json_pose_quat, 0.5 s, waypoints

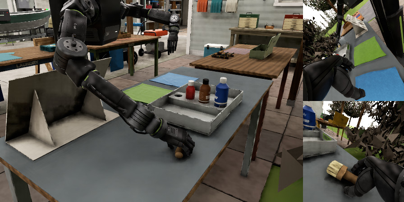R 523 -445 818, 13 40 -91, 99 -1 14, 44, tips 12 11 105, 18 67 106, 3 68 105, -11 68 102, -23 70 92. L 372 368 1005, 0 0 -100, 1 100 0, 60, tips 13 -3 104, 17 -76 105, 3 -76 105, -11 -76 102, -23 -78 91. Base. Camera 568 -1126 1260, -19 91 -37, 98 21 0
{"right": {"position": [0.523, -0.445, 0.818], "rotation": [0.096, -0.684, -0.697, -0.193], "gripper": 0.044, "thumb": [0.012, 0.011, 0.105], "index": [0.018, 0.067, 0.106], "middle": [0.003, 0.068, 0.105], "ring": [-0.011, 0.068, 0.102], "little": [-0.023, 0.070, 0.092]}, "left": {"position": [0.372, 0.368, 1.005], "rotation": [0.000, -0.006, -1.000, 0.001], "gripper": 0.060, "thumb": [0.013, -0.003, 0.104], "index": [0.017, -0.076, 0.105], "middle": [0.003, -0.076, 0.105], "ring": [-0.011, -0.076, 0.102], "little": [-0.023, -0.078, 0.091]}, "base": [0.000, 0.000, 0.000]}

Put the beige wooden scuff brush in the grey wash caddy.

{"right": {"gripper": 0.032, "thumb": [0.013, 0.018, 0.104], "index": [0.018, 0.062, 0.105], "middle": [0.003, 0.063, 0.105], "ring": [-0.011, 0.063, 0.102], "little": [-0.023, 0.064, 0.092]}, "left": {"position": [0.372, 0.368, 1.006], "ring": [-0.011, -0.077, 0.102]}}
